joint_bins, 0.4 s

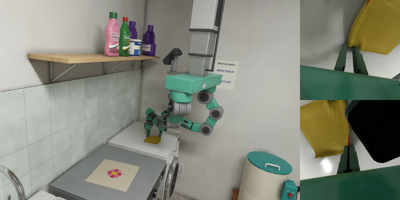R joints -10 -42 49 95 145 111 137, 360 -169 21, 17 5 -98, 28 -96 0, 3. L joints -39 35 17 35 142 110 20, 475 -139 0, -2 7 -100, -28 96 7, 18. Torso joints 367. Base. Camera -526 1345 841, 55 -80 -25, -81 -58 8

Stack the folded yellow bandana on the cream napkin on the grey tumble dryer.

128 128 128 128 128 128 128 3 129 115 140 138 121 142 119 44 128 128 128 128
